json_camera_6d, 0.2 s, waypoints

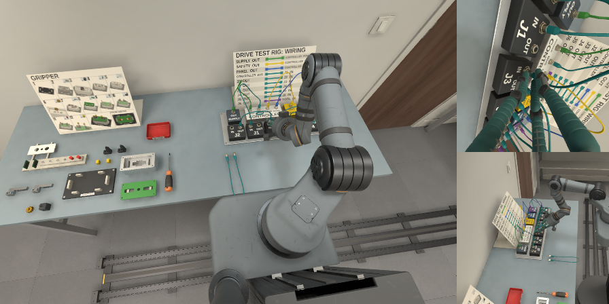R 215 -153 1020, -16 -30 94, -92 -28 -25, 17. Base. Head -8 62. Camera 908, 0 -47 -88
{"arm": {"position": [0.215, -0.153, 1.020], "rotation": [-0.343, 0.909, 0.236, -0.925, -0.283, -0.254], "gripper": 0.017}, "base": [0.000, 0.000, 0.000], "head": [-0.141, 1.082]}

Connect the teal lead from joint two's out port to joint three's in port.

{"arm": {"position": [0.215, -0.147, 1.027], "rotation": [-0.341, 0.911, 0.230, -0.926, -0.283, -0.249], "gripper": 0.000}, "base": [0.000, 0.000, 0.000], "head": [-0.158, 1.079]}
